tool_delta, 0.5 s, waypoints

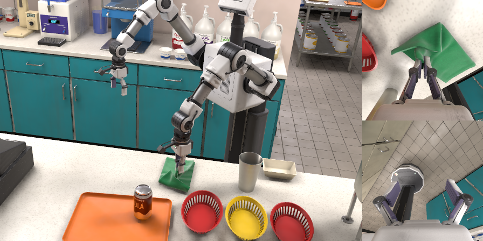R -261 853 1880, 0 100 0, -59 0 80, 96. L 50 949 1368, 0 100 0, -52 0 86, 4. Camera 1904, 3 47 88, 100 -6 0

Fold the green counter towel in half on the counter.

R500500500 L540540466500500542496
